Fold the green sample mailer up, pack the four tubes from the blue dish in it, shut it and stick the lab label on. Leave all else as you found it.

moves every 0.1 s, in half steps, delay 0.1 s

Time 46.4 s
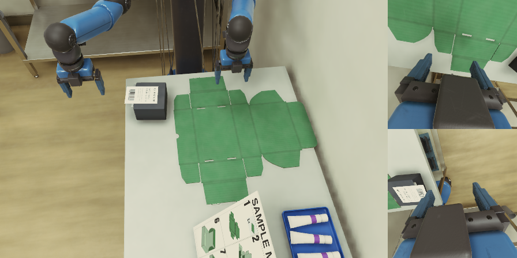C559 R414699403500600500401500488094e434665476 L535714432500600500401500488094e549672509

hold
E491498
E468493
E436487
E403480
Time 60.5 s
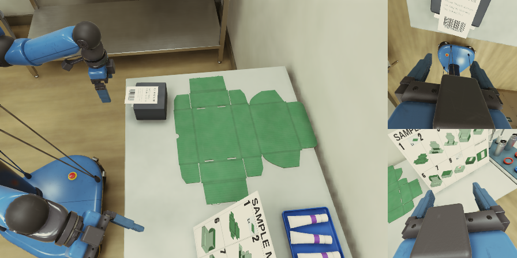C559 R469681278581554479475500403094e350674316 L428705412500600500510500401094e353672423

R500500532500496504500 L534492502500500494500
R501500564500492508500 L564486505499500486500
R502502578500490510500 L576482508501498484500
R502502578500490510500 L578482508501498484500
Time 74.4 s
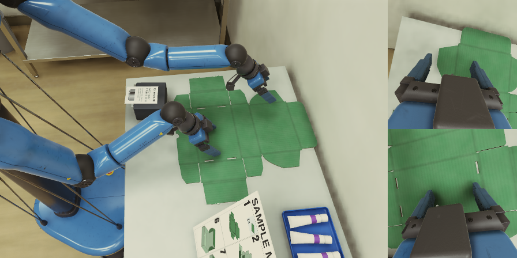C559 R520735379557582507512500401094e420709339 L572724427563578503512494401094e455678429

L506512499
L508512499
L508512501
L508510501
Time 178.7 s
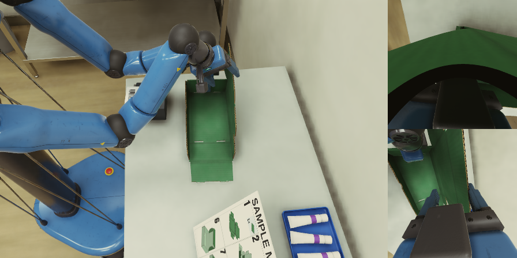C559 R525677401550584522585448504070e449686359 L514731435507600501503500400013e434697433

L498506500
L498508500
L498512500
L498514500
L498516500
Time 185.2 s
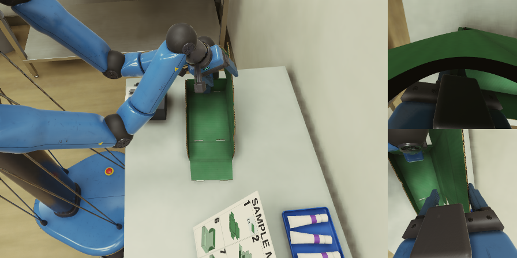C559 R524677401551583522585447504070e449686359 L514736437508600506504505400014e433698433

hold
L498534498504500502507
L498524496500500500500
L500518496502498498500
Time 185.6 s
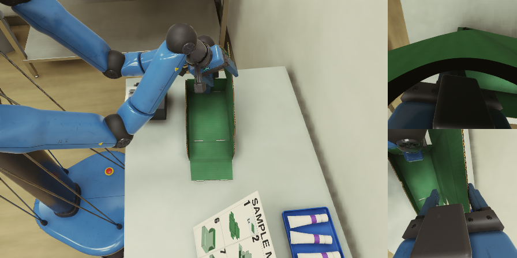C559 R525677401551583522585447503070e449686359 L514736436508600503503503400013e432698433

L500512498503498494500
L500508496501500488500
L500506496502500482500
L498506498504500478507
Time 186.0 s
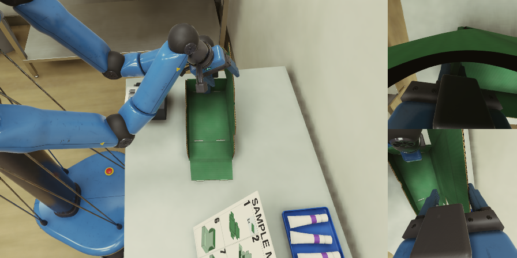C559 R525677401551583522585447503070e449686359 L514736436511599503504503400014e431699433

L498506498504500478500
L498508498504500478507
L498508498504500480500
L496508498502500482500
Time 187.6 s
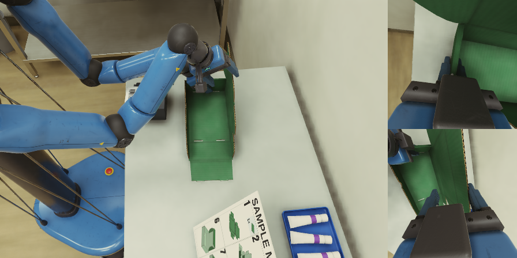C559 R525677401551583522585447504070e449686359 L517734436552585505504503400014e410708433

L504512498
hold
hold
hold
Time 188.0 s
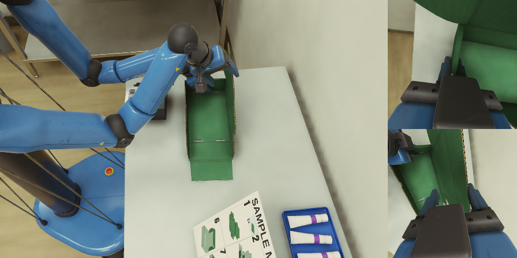C559 R525677401551583522585447504070e449686359 L517734436552585505505503400014e410708433

hold
hold
hold
hold
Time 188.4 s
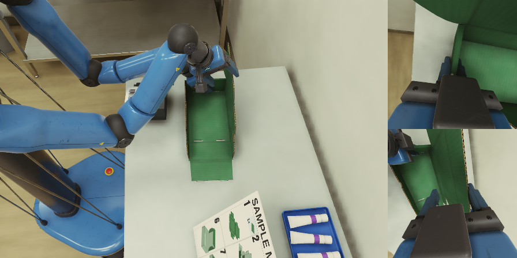C559 R525677401551583522585447504070e449686359 L517734436552585505505503400014e410708433

hold
hold
hold
hold
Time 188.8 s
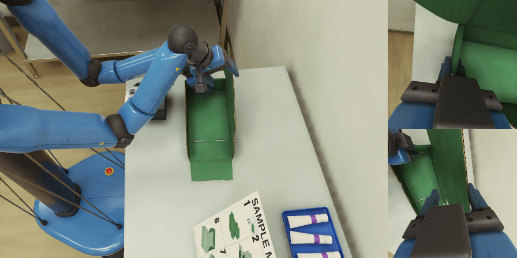C559 R525677401551583522585447504070e449686359 L517734436553585505505504400014e410708433

hold
L504516498501502494514
L506518499501502492506
L506520501
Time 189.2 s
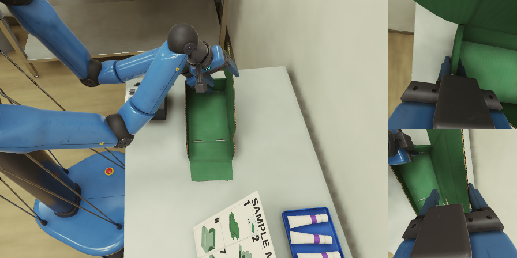C559 R525677401551583522585447504070e449686359 L517734436554584505504503400015e410708433

L506522501501500494500
L506524501501500492500
L508526503
L506528503501500494500
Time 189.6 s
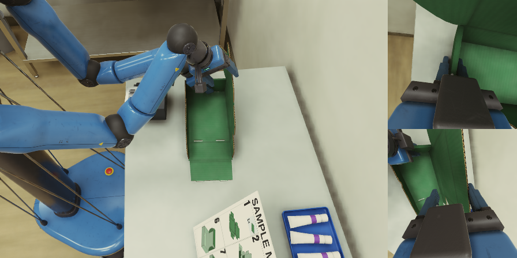C559 R525677401551583522585447503070e449686359 L517733436556583505504504400020e409709433

L508530501501500492486
hold
hold
hold
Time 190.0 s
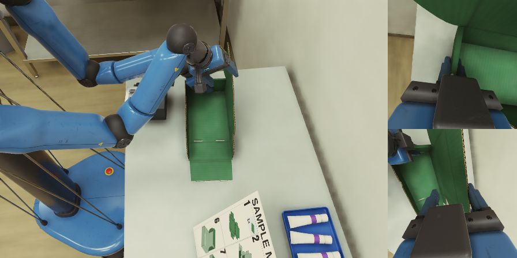C559 R524677401551583522585447503070e449686359 L517733436557582505505503400014e409709433

hold
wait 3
R534492502 L504524502502502496500
R558478500 L502516502502500496500
R551468495504504500500 L500508502502500498500
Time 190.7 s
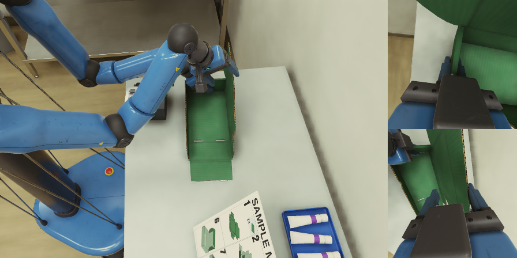C559 R527676401551583522585447504070e450684360 L517733436557582505505502400013e409709433

R529462489508508499500 L498502502
R518458486510510497500 L496500502502500498500
R512462483510510497494 L498500502
R505482474516512502500 L502502504
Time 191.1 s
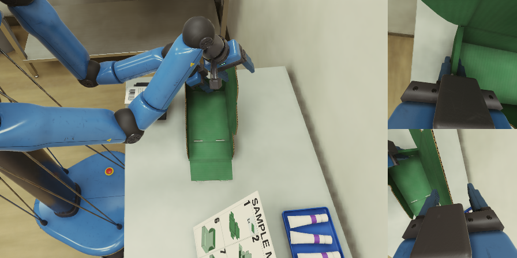C559 R536667399553582524584447495070e457678359 L517733436557582505505502400013e408709433

R502500466523518506488 L503502506502504498500
R500510462525520507500 L507502511502506498500
R500512460525520507494 L510502515502508498500
R500512460525520507500 L512502519502510498500
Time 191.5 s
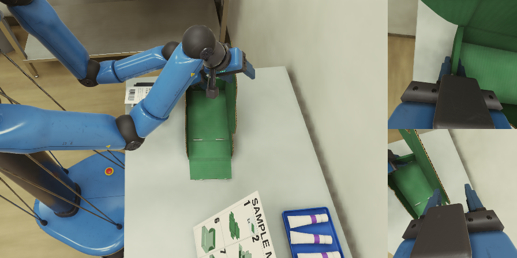C559 R536666392553579529585451478058e457680354 L518733438557582503503502400013e408709433

R500512462525520507494 L514502524502512498500
R500510462525520507500 L515502526502512498500
R500510462525520507494 L515502526502510498500
R501520468525518511500 L514500522502510498500
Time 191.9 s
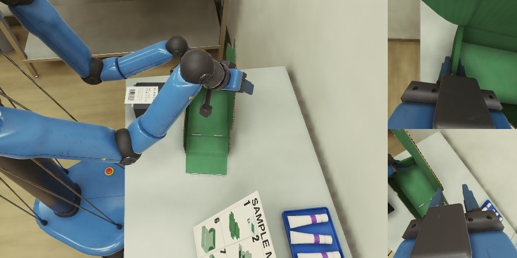C559 R535669383554576537582462457047e455686346 L520733442557582499495502400013e411708435

R501532474525518515495 L510502517502508498500
R500538476522518516500 L509502513502506498500
R500536476522516516494 L507502509502504498500
R500536476524516517500
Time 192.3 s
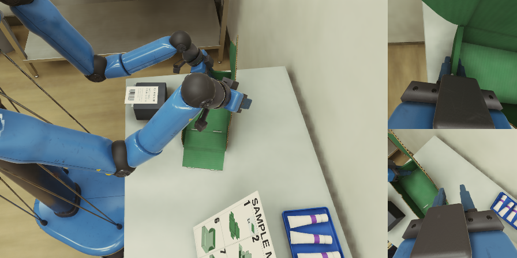C559 R536675377553573543577480440036e452690339 L523733446556582496489502401013e414707437

R500536476524518517495
R500534476522518516500
R500534476522516516494
R500534476522516516500
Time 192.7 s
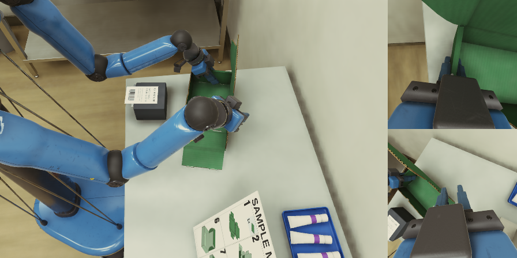C559 R536683372550572549569501428025e448694334 L523733446556583495489502401013e414707437

R499534476524518517495
R500532476524518517500
R500534478522518516500
R501538488522518518500
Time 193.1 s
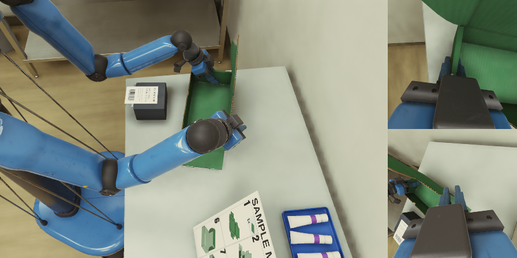C559 R536691366547568556556526421014e443698328 L523733446556583495489502401013e414707437

R498544500522520520496
R498544504520520520500
R498546504520520520500
R500544502522520520500
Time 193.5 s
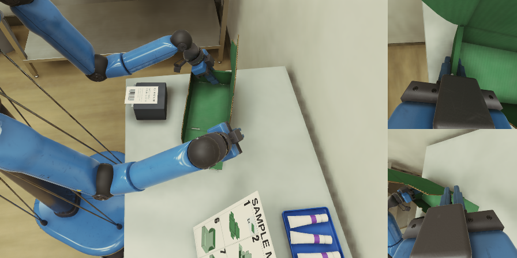C559 R535699365546565560541544420010e439701327 L523733446556583495489502401013e414707438

R500544504522520520497
R500542504520520518500
R498544504520520520500
R498544502522520520500
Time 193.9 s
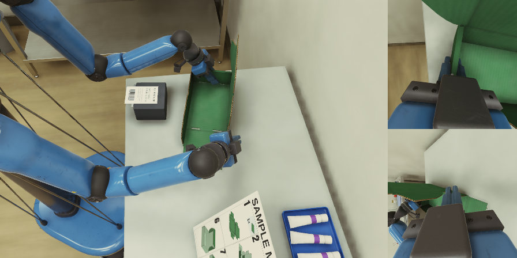C559 R535709366546562563521562424004e435703326 L523733446556583495489502401013e414707437

R498544502522520520495
R500544502520520520500
R500540504518518518500
R498526502513512511500
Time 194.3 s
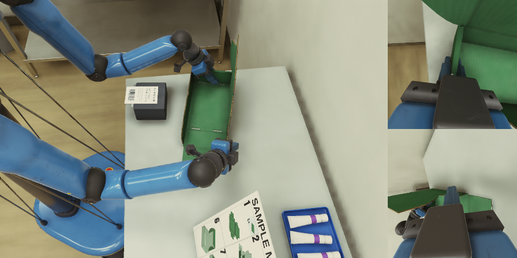C559 R535719367546559566499575434000e431705326 L523733446556583495489502401013e414707437

hold
hold
hold
hold
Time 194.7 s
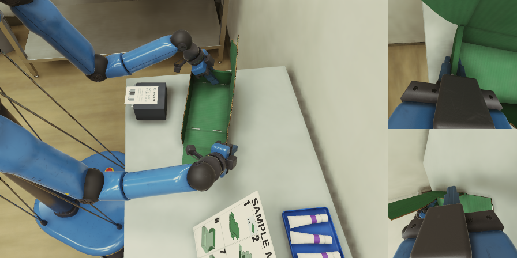C559 R534722367547557567491579439000e429705326 L523733446556583495489502401013e414707437

hold
R509506513500498500500
R515514526500496500500
R519516530500494498500
R515516530498494498500
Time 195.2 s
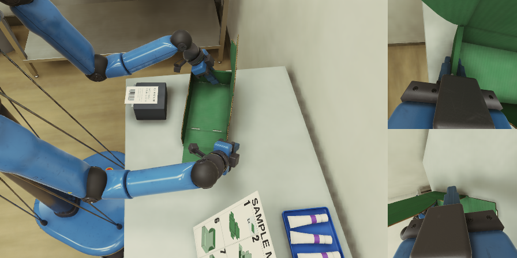C559 R537724370545557568493579439000e431705327 L523733446556582495489502401013e414707437

R505516527
R492518523 L500500502
R476512514
R468502503
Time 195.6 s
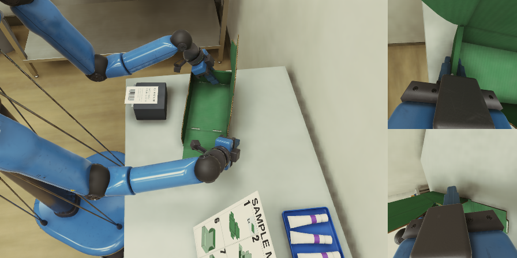C559 R537728376544558569495578438000e432704328 L523733446556582495489502401013e414707437

R462500502
R461500506
R463500508
R469500513
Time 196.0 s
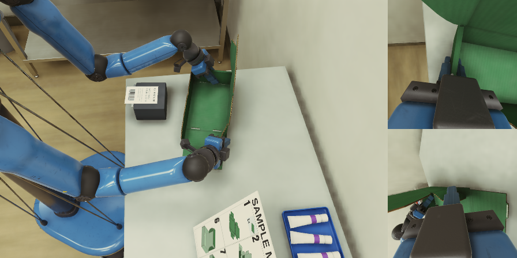C559 R528728377545557569495578438000e423708328 L523733446556582495488502401013e414707438

R472500519 L502502502502500498500
R473500523
R475500528 L502500502
R479500532
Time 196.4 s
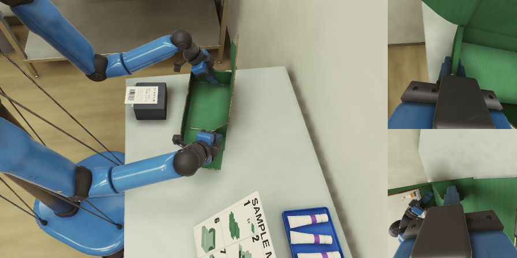C559 R523728381545557568495578438000e419709329 L523733446556583494488502401013e415707438

R486500537
R492500539
R498500538
R502500534
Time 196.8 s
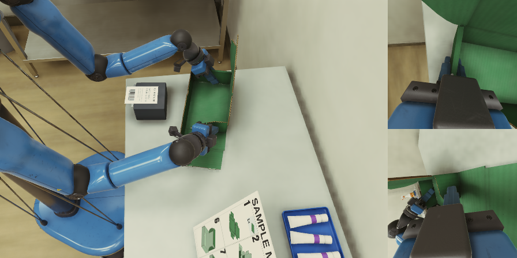C559 R520728389545558568494578438000e417709330 L523733447556582494488502401013e414707438

R505500529
R508498523
R508498519
R507500515
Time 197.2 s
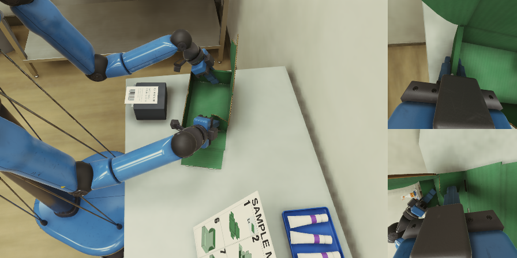C559 R521728395545558568495578438000e419709332 L523733447556582495488502401013e414707438

R505500513
R505500511
hold
R500498500
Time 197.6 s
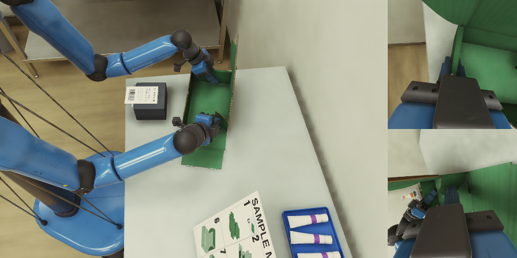C559 R522728397545557569495578438000e421708333 L523733447556582495488502401013e414707438

R490484485
R479468468
R476460461
R474462459
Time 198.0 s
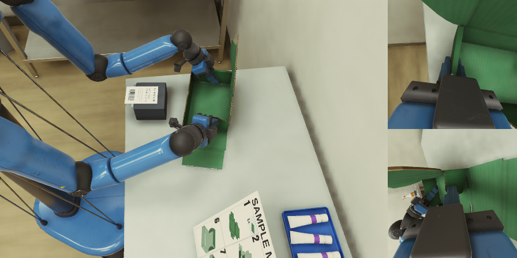C559 R519723392545557569495578438000e419709332 L523733447556582495488502401013e414707438

R474462461
R474466463
R463478468
R453492471
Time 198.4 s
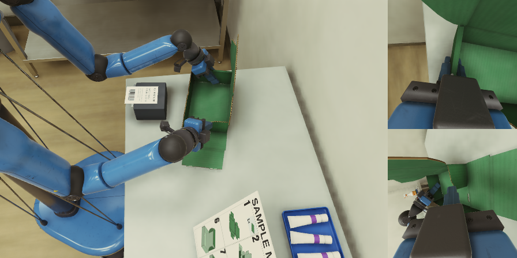C559 R513715384545557569495578438000e415710329 L523733447556582495488502401013e414707438

R446498474
R446498476
R448496477
R448500479
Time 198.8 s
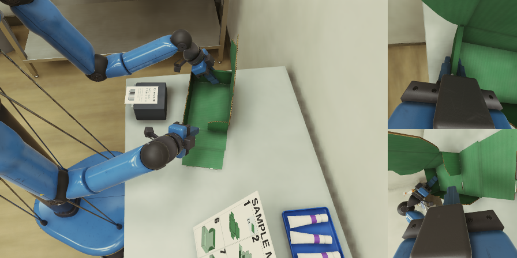C559 R500715378545557569495578438000e401712326 L523733447556582495488502401013e414707438

R445516488
R442532498
R441540504
R445538502
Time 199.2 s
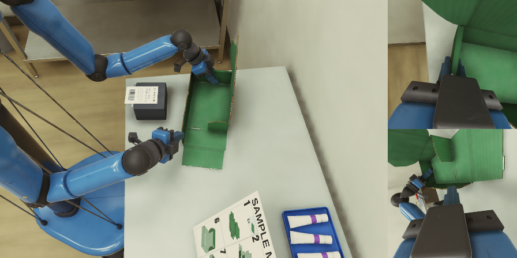C559 R487720376545558569495578438000e387712324 L523733447556582495488502401013e414707438

R466522500
hold
hold
hold
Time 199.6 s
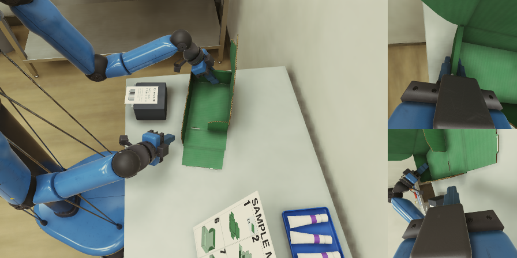C559 R483723376545557569495578438000e381712323 L523733447556583495489502401013e414707438

hold
R509512509
R518524518502500502500
R522528520
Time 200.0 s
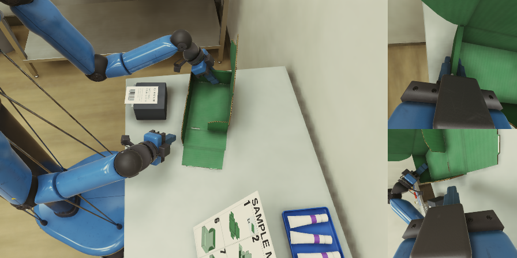C559 R484725378544557569494578438000e382712323 L523733447556582495489502401013e414707438

R520526518
R527512507
R535500496
R537496494
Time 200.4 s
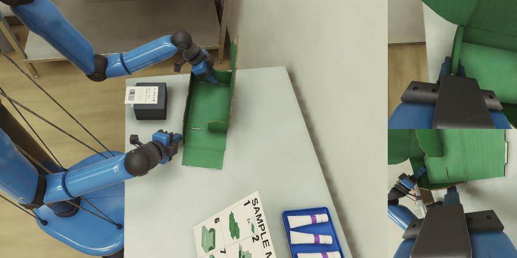C559 R490729380544557569494579439000e387712324 L523733447556583495488502401013e414707438

R536496500
R536494506
R535494510
R533494515
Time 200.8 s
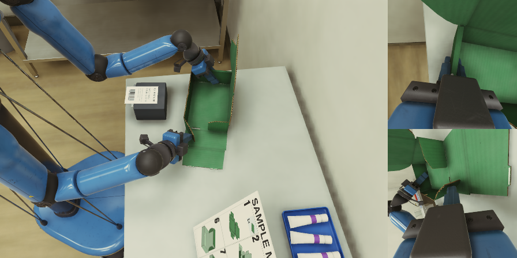C559 R499728381544557569494579439000e397712326 L523733447556583495489502401013e414707438

R530496521
R526496525
R521496526
R517498526
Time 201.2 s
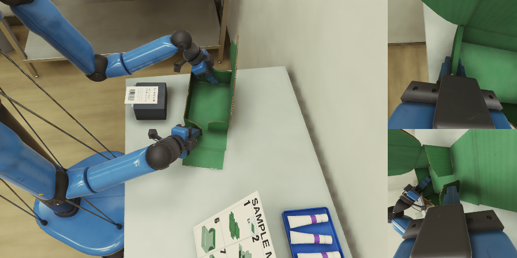C559 R505727386544557569494579438000e403712328 L523733447556583495489502401013e414707438

R512498523
R510498523
R506498523
R504500523
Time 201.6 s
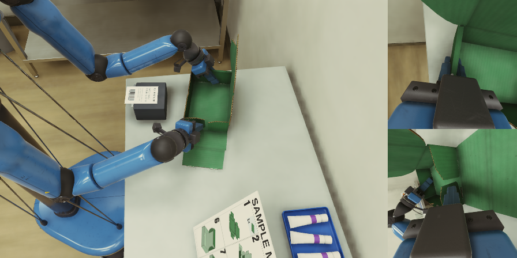C559 R507727391544557569494579438000e406712329 L523733447556583495489502401013e414707438

R502500522
R500500520
R496500520
R496500518
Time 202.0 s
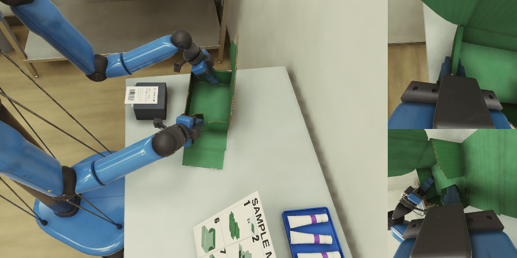C559 R507727395544557569494579438000e407711330 L523733447556583495489502401013e414707438

R497500514
hold
R498498500
R488484483
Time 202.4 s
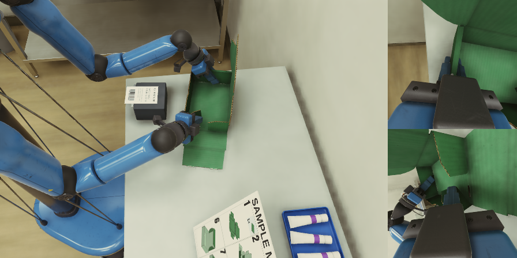C559 R506727398544557569494579439000e407711330 L523733447556583495488502401013e414707438

R475468465
R468462458
R468462458
R470462459
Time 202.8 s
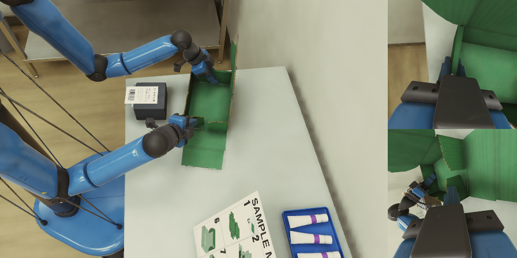C559 R500720389544557569494579439000e402712327 L523733447556582495488502401013e414707438

R474466457502500500500
R493482453504502498500
R516498447506504497500
R528504445507506495500
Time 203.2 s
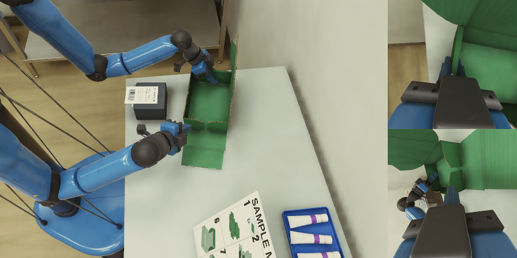C559 R498715379546555570494581441000e398712326 L523733447556582495488502401013e414707438

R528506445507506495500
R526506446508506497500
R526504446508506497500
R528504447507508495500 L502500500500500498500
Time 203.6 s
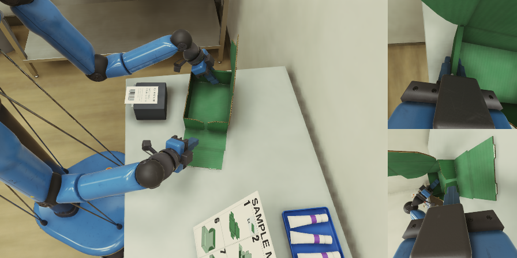C559 R504716366551549571494584446000e398712325 L523733447556583495488502401013e414707438

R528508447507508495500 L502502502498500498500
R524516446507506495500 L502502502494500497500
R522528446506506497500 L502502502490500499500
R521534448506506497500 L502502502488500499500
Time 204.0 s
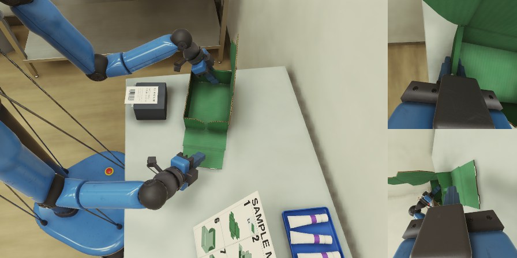C559 R509720354556543571495587451000e400712324 L523733447556583492488498401014e415706438

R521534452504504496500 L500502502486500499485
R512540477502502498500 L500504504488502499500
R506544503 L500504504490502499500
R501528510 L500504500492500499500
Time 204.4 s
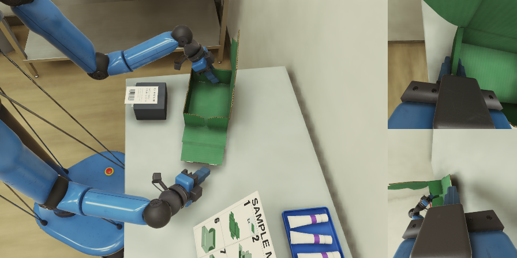C559 R512728348558540571495588454000e401712324 L523733447556582486488491401013e415706439

hold
L500504500
R500500500
hold
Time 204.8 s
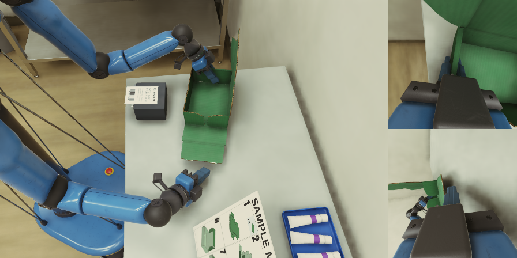C559 R512730349558540571495588453000e401712324 L523733447555582484488488401013e416706440

hold
R505500527500502500500
R511500553
R512500562
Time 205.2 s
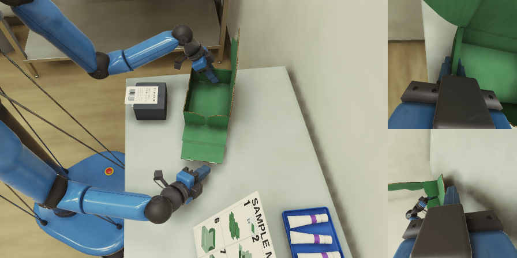C559 R514730355559540570495588453000e400712324 L523733447556582484488489401013e416706440

R509498553498500498500
R503492532 L500504498502500498500
R496488518500502500500 L499504490502502498500
R497480514 L499504490502502498500
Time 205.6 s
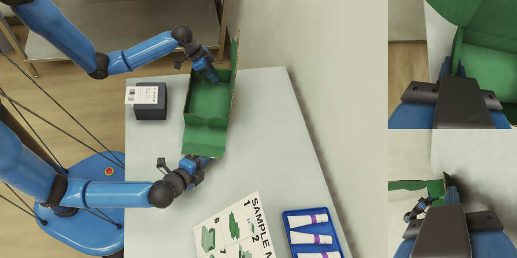C559 R514729361559540570495588453000e401712325 L523733448556582487489493401013e416706440

R500472518500500500514 L499504492504500498500
R504472521500498500510 L499504492504500498500
R504476519502500500523 L499504492506500499500
R502478518 L501504494508500499500
